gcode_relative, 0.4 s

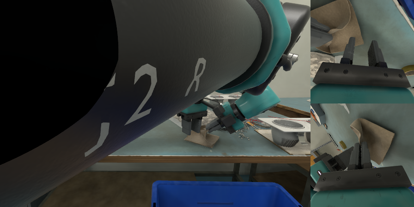R 812 -159 51, -11 76 -64, 9 -63 -77, 2. L 753 -106 52, 0 0 -100, -87 49 0, 32. Camera 223 -285 277, 82 52 -23, 53 -85 1

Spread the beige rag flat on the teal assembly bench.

T1 G91 G1 X0.0 Y0.0 Z0.0 A0.0 B0.0 C0.0 S0.0
T2 G91 G1 X5.9 Y1.8 Z-6.5
